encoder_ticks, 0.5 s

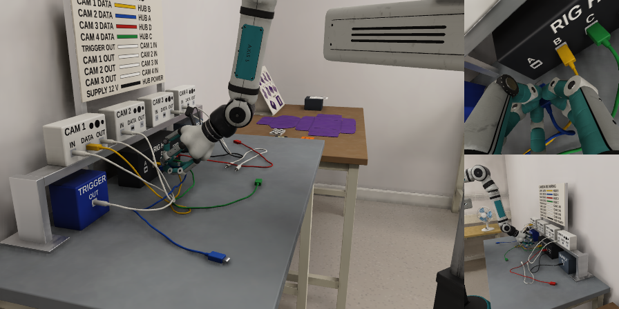R joints -22 73 94 149 42 8, 637 323 69, 54 58 -61, -42 -44 -79, 13, tips 0 -10 141, 11 -3 141, 14 9 143, -14 8 143, -11 -3 142. Torso joints 930. Base. Camera -347 652 401, 84 -45 -29, -47 -88 0
1802,2883,3122,3745,2525,2143,13,0,-10,141,11,-3,141,14,9,143,-14,8,143,-11,-3,142,930,0,0,2048

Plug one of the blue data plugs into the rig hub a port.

1782,2910,3071,3782,2505,2141,0,0,-6,138,1,0,134,0,1,135,0,0,134,0,0,135,930,0,0,2048
